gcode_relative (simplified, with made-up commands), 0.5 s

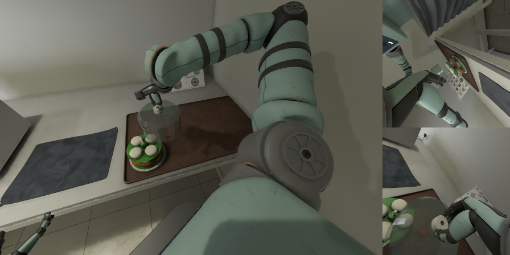R 410 -230 1256, 0 -1 -100, 98 -19 0, 26, tips 13 21 104, 19 60 105, 3 58 104. L 369 224 1141, 90 -38 -21, 39 92 0, 81, tips 13 10 103, 18 -89 104, 3 -90 105. Base. Head -44 47. Camera 52 -55 1551, 49 -47 -73, -69 -72 0

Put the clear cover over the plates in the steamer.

T1 G91 G1 X15.5 Y88.1 Z-3.5 A0.1 B0.1 C11.6 S11.3
T2 G91 G1 X0.2 Y0.9 Z-0.1
